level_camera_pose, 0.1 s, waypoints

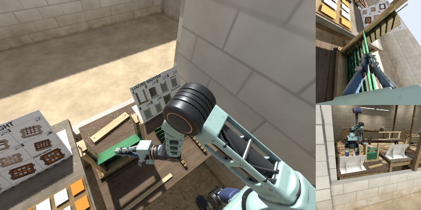R -182 703 241, -92 36 13, -27 -87 42, 4. Base. Camera 948, 1 79 61, 100 -1 0
R455676310408536513473413542004 B500500500

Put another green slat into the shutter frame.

R453677313408536513472414542000
